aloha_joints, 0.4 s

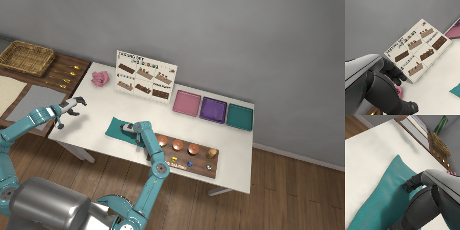R joints 82 15 -81 56 101 -56 -50, 596 -24 834, 0 1 -100, 17 99 1, 96, tips 15 -9 124, 21 104 124, 5 105 126. L joints 73 60 -48 115 58 -62 37, 582 243 1053, 31 -17 -94, -91 24 -34, 50, tips 15 -14 125, 21 -79 126, 4 -79 125. Torso joints 256. Base. Camera 186 -311 2051, 46 4 -89, 26 -96 10
[1.282, 1.053, -0.842, 2.002, 1.007, -1.074, 0.642, 0.52, 0.015, -0.014, 0.125, 0.021, -0.079, 0.126, 0.004, -0.079, 0.125, 1.427, 0.259, -1.412, 0.976, 1.770, -0.985, -0.869, 1.00, 0.015, -0.009, 0.124, 0.021, 0.104, 0.124, 0.005, 0.105, 0.126, 0.256, 0.000, 0.000, 0.000]

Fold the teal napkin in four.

[1.282, 1.052, -0.843, 2.000, 1.007, -1.074, 0.641, 0.52, 0.015, -0.014, 0.125, 0.021, -0.079, 0.126, 0.004, -0.079, 0.125, 1.443, 0.327, -1.494, 1.166, 1.588, -0.834, -0.455, 1.00, 0.015, -0.011, 0.123, 0.021, 0.104, 0.124, 0.003, 0.104, 0.126, 0.256, 0.000, 0.000, 0.000]
